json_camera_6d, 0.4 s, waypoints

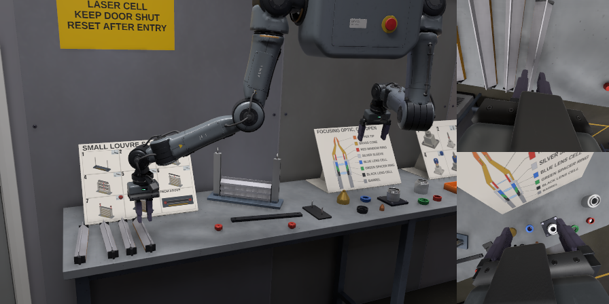R 612 -64 1728, -2 85 52, 99 -5 13, 94. L -278 217 1342, -1 96 26, 92 -9 39, 22. Base. Camera 643, 2 -97 -26
{"right": {"position": [0.612, -0.064, 1.728], "rotation": [-0.134, -0.519, 0.844, 0.991, -0.053, 0.125], "gripper": 0.094}, "left": {"position": [-0.278, 0.217, 1.342], "rotation": [-0.397, -0.247, 0.884, 0.918, -0.092, 0.387], "gripper": 0.022}, "base": [0.000, 0.000, 0.000]}

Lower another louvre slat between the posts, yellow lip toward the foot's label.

{"right": {"position": [0.612, -0.064, 1.728], "rotation": [-0.134, -0.519, 0.844, 0.991, -0.053, 0.125], "gripper": 0.094}, "left": {"position": [-0.287, 0.247, 1.370], "rotation": [-0.397, -0.247, 0.884, 0.917, -0.090, 0.388], "gripper": 0.022}, "base": [0.000, 0.000, 0.000]}
